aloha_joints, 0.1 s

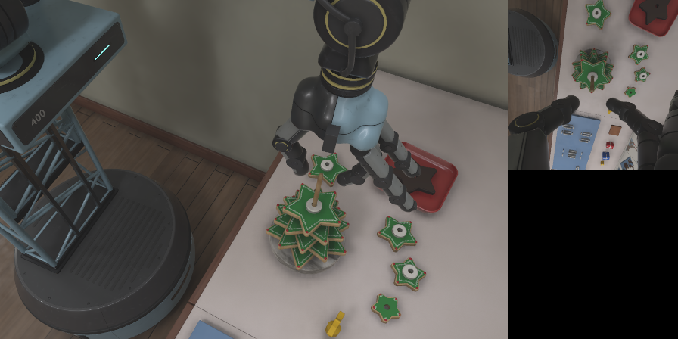R joints 5 25 5 102 -3 54 -4, 704 -13 263, 0 0 -100, 100 10 0, 42, tips 0 -34 176, 30 123 159, 0 31 178, -30 122 159. Torso joints 505. Camera 746 -380 759, -23 54 -81, 92 39 0
[0.092, 0.435, 0.092, 1.774, -0.050, 0.937, -0.076, 0.28, 0.000, -0.034, 0.176, 0.030, 0.123, 0.159, 0.000, 0.031, 0.178, -0.030, 0.122, 0.159, 0.505]

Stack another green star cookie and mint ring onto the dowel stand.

[0.081, 0.435, 0.094, 1.775, -0.051, 0.937, -0.063, 0.28, 0.000, -0.034, 0.176, 0.030, 0.125, 0.157, 0.000, 0.031, 0.178, -0.030, 0.125, 0.157, 0.505]
